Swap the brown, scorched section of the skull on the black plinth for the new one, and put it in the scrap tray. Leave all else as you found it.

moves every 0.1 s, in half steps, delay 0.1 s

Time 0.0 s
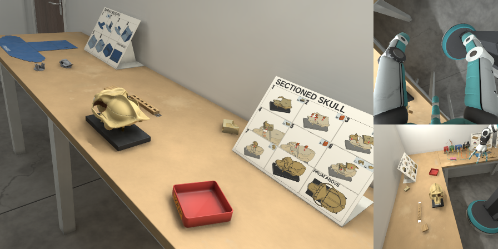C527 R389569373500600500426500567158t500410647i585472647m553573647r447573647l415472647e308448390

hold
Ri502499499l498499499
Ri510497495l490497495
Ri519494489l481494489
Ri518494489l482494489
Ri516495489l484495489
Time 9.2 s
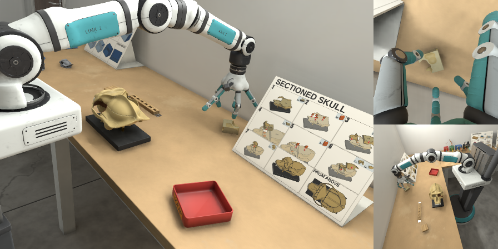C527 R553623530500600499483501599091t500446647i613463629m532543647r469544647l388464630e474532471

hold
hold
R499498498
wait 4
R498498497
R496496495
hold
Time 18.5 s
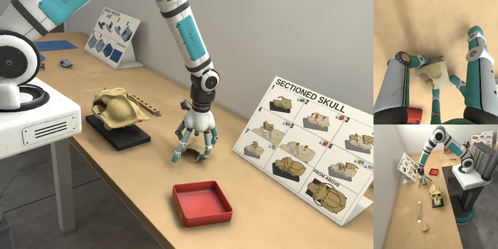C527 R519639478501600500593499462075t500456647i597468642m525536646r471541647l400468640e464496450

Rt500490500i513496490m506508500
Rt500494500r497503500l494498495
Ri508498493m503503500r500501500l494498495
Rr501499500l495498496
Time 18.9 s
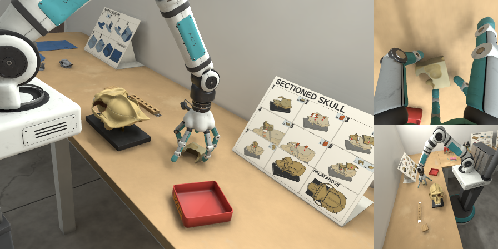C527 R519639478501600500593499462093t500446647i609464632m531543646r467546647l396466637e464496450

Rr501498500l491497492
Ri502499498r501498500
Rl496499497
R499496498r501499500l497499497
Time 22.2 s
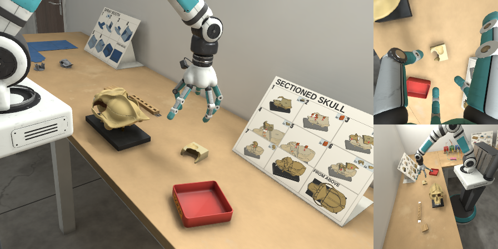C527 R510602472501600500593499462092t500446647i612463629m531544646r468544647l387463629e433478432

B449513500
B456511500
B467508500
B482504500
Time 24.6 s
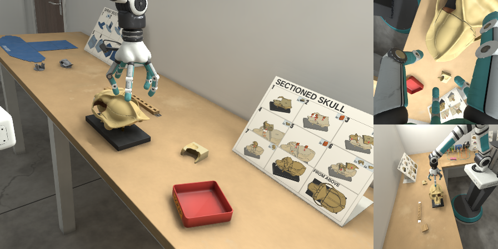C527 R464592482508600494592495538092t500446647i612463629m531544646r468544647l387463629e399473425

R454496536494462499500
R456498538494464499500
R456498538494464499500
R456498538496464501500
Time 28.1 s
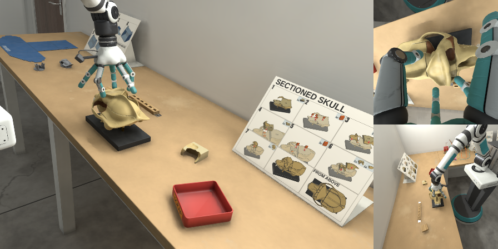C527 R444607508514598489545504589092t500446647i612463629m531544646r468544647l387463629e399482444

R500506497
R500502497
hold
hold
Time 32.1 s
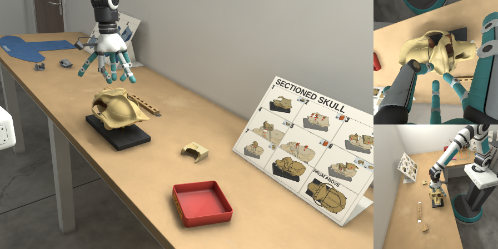C527 R444596508513599489545504589030t500482647i612464629m514519647r484523647l392465634e396478439

Rt500505500m497496500r503496500
Rt500505500m497496500r503496500
Rt500505500m497496500r503496500
Rt500505500m497496500r503496500
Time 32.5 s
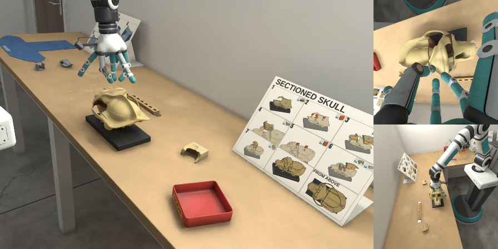C527 R444596508513599489545504589019t500488647i612464629m511515647r487518647l392465634e396478439

Rt500505500m497496500r503495500
Rt500505500m497495500r503495500
Rt500504500m497495500r503495500
Rt500498500m499499500r503496500l496499496
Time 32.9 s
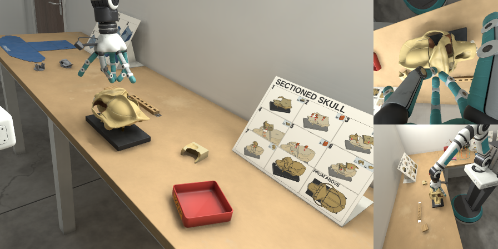C527 R444596508513599489545504589007t500494647i612464629m508510647r490513647l392465634e396478439

Rt500490499m502503499r500500499
Rt500487499m504507499r498504499
Rt500486500m506509500r495507500
Rt500488500m507510500r494509500
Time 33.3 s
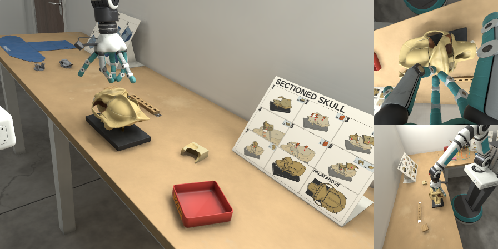C527 R444596508513599489545504589015t500484646i612464629m509512646r491513646l392465634e396478439

Rt500489500m507510500r493510500l496498496
Rt500489500m507510500r493510500
Rt500489500m507510500r493510500
Rt500488500m507510500r493510500
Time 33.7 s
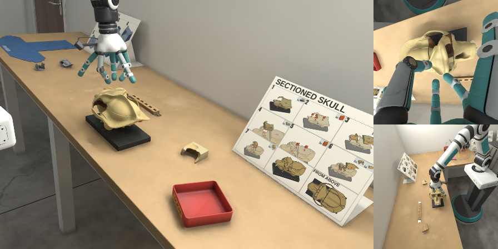C527 R444596508513599489545504589043t500470646i612464629m517524646r483524646l392465633e396478439

Rt500489500m507510500r493510500
Rt500489500m507510500r493510500l496499496
Rt500489500m507510500r493510500
Rt500489500m507510500r493510500
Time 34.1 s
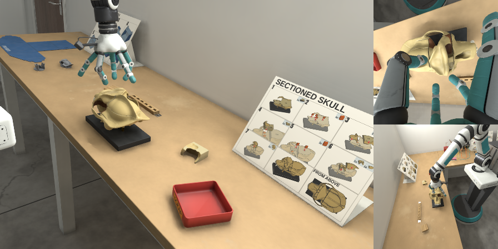C527 R444596508513599489545504589068t500458646i612464629m524534646r476534646l391464633e396478439

Rt500492500
hold
hold
hold
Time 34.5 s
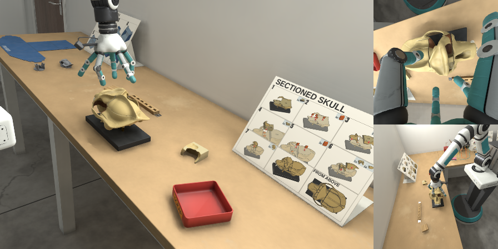C527 R444596508513599489545504589091t500446646i612464629m531543646r469543646l391465633e396478439

R500500497
R500502497
R502502496
R501502494
R499504496
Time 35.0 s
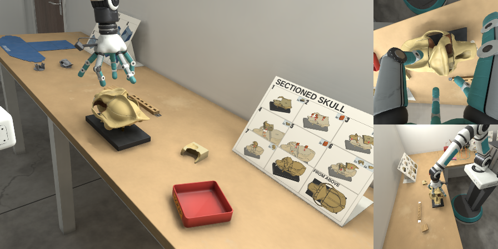C527 R444596508513599489545504589091t500446646i612464629m531544646r469543646l391465633e397478439

R500506497
R500508497
R502510496
R501512494
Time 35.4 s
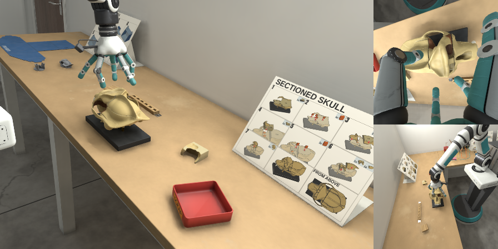C527 R444598508513599489545504589091t500446646i612464629m531544646r469543646l391465633e397479440

R501512494500500497500
R502514496
R500516497500500500500
R500518497
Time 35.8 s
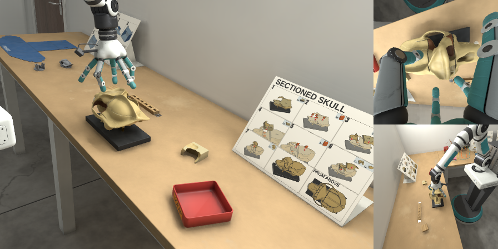C527 R444601508515598489545503589091t500446646i612464629m531544646r469543646l391465633e398480441

R500518497
R499518496
R499518496
R500516497
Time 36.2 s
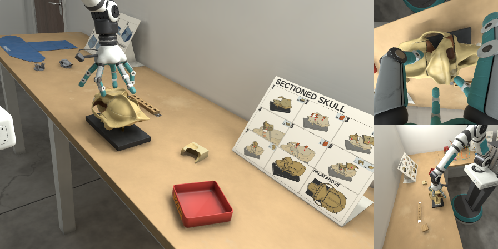C527 R444606508514598489545504589091t500446646i612464629m531544646r469543646l391465633e399481444

R500512497
R500508497
hold
hold
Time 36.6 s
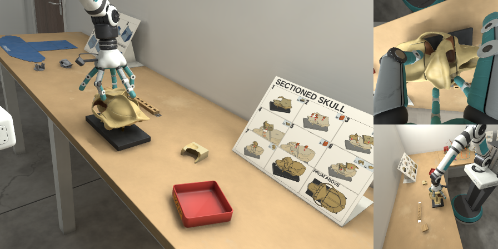C527 R444609508514598489545504589091t500446646i612464629m531544646r469543646l391465633e399482445

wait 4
Rt500503500m499498500r501498500
R499500498t500505500m498496500r503496500
hold
R500498497t500505500m497496500r500499500
Rt500505500m497496500r500501500
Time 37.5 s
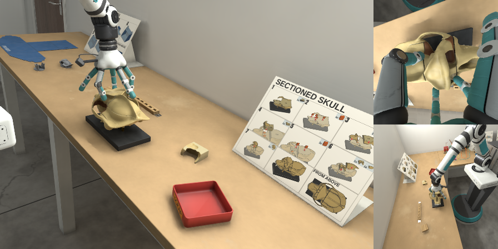C527 R444609508514598489545503589085t500450646i612464629m530541646r470542646l391465633e399482445

R499498496
Rt500505500m497496500
Rt500505500
Rm497497500
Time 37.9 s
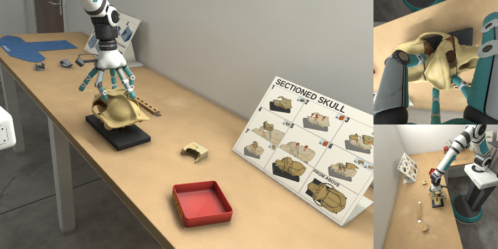C527 R444609508514598489545503589078t500457646i612464629m526536646r469543646l391465633e399482445

Rt500504500m498497500
Rt500504500m500500501
Rt500504500m501501500
R500496497t500504500
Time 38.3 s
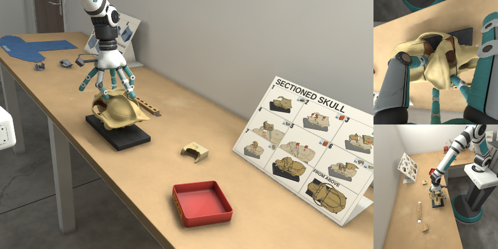C527 R444609508514598489545503589073t500462646i612464629m525535647r469543646l391465633e399482445

R500494497t500501499m498497499r501498500
R500492497t500505498i498500502m495494498r503495499l498499498
R500490497t500509497i496501504m493491498r506491499l502501501
R500490497t500510497i494502505m494491498l505502504
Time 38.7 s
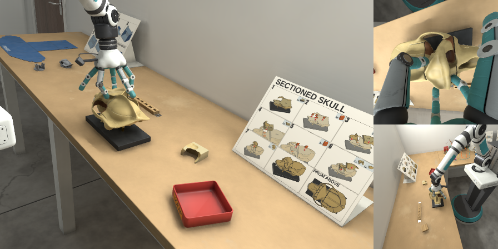C527 R444608508514598489545503589070t500464646i612464630m525535646r470541646l391465633e399482444

R500490497t500510497i494502505m494491498r506494499l505502504
R500490497i494502505m493490497l503501502
R500490497i494502505l501500501
R500490497i494502504
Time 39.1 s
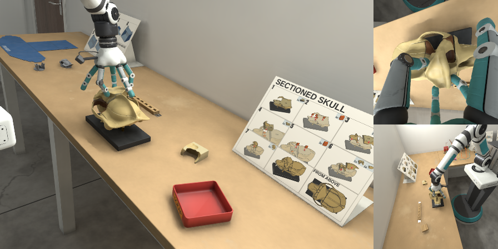C527 R444606508514598489545504589067t500465646i605466636m525534647r471538646l401468640e399481443

R500490497i494502504l499500499
Ri493502504m492489497
Ri493502504r506496499
Ri493502504
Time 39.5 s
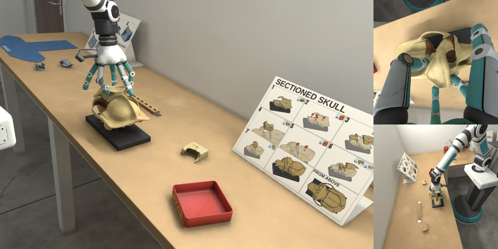C527 R444605508514598489545503589067t500465646i597468641m525534647r471538646l404469642e399481443

Ri493502504r506497499
hold
R499498496502498499500
hold
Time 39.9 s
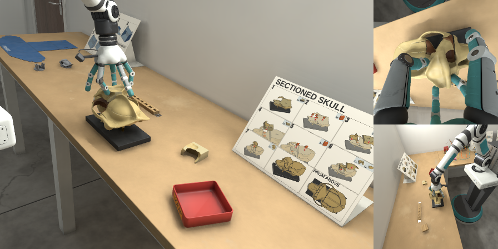C527 R444605508514598489545503589067t500465646i590471645m526534647r472538646l405469643e398481443

R498500494502498496500
R498502494500496493500
R498504497500496493500
R498506497501496494500
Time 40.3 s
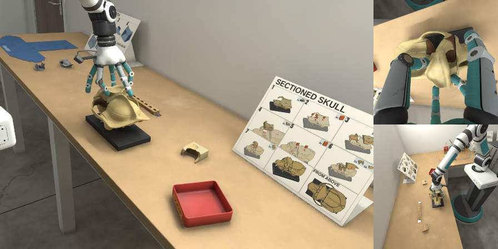C527 R444606507518598490543501590067t500465646i589471645m526534647r472538646l405469643e397480443

R499508496
R500506497500500497500
R500506497
R499504498
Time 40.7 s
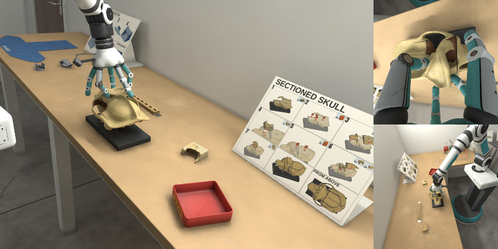C527 R444607507521597490542500591067t500465646i589471645m526534647r472538646l405469643e397481443

hold
R500498497
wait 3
Rt500504499m495494498r503499500l498499499
Rt500499500m500499500r500499500l499500500
Rm500501500r500501500
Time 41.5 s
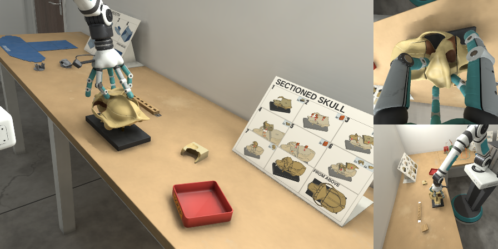C527 R444608507521597490542500591068t500464646i589471645m526534647r472538646l405469643e397481444

Rm500501500r500501500
Rt500499500m500501500r500502500
Rt500498500i502500499m501501500r499502500l498499499
Rt500493500i506498497m503504500r497505500l495498496
Rt500487500i513496492m505508499r495507500l490496493
Rt500485500i515495490m505509499r494509500l486495490
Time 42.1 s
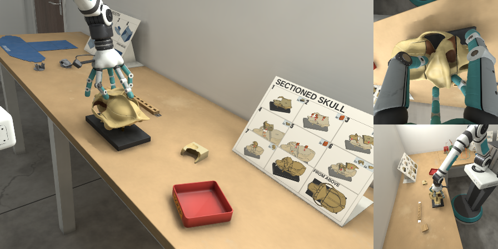C527 R444608507521597490542500591080t500457646i595469642m529539647r469543646l402468641e397481444

Ri513496491m503505499r496506500l487496490
Ri510497492m501502500r498502500l491497492
Ri508497494r500499500l496499496
Rr501498500l496499496
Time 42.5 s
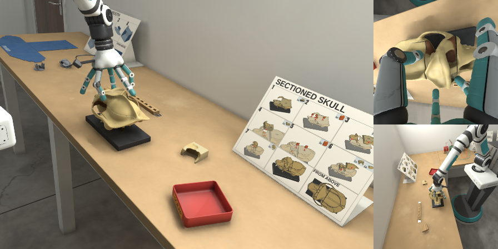C527 R444608507521597490542500591095t500446646i608465633m532544646r465548646l391465632e397481444

Ri503499497r502498500
R500500497501500502500i501500499r502498500l496499496
R503500498500500503500r502498500
R504502499499502506500r502497500l496498496
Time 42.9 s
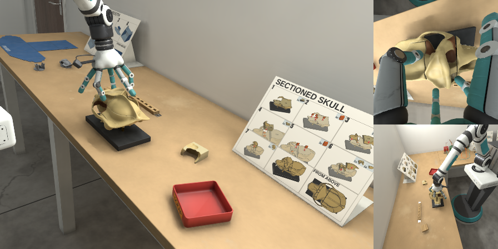C527 R444608507520597490542500591094t500446646i612464629m532544646r467546646l391465633e398481444

R506504501500504507500l496498496
R504504499500504507500
R504502499499504506500l496499496
R503500498
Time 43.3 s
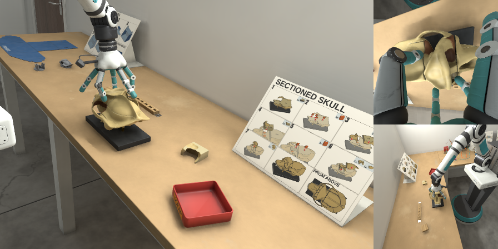C527 R445609508515598490544503590092t500446646i613464629m532544646r468544646l390464632e399482445

hold
R500498497501500502500l497499497
hold
hold
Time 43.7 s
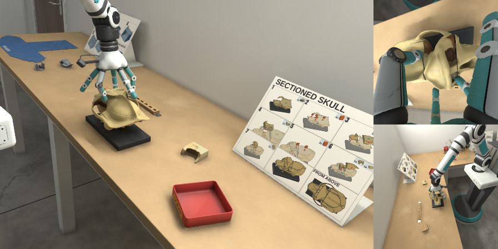C527 R445610508514598489545503589092t500446646i613464629m532544646r468544646l390464632e400483445

Rl496499496
hold
Rl497499497
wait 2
Rt500503500m498497500r502497500l498499498
R502498499t500505500m497496500r503496500
Rm497496500r503496500
Rt500504500m497496500r503496500
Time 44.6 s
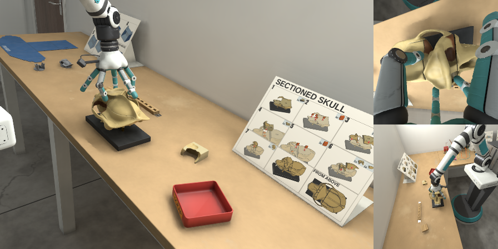C527 R446610508514598489545503589084t500450646i613464629m530541647r471541646l388464630e400483445

Rt500504500m497496500r503496500
Rt500504500m497496500r503496500
Rt500504500m497496500r503496500
Rt500504500m497496500r503496500
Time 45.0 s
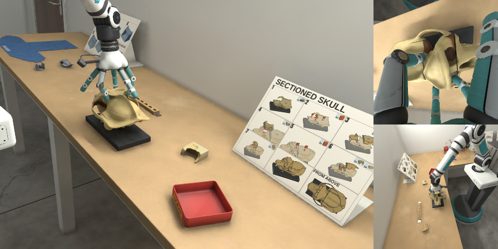C527 R446610508514598489545503589075t500455646i613464629m527537647r473537647l388463630e400483445

Rt500504500m500501500r500501500
Rt500501500m499499500r501499500
R500496497t500503499i498500502m497496499r503496499l501500501
R500492497t500506498i494502505m494493498r506492498l504501504
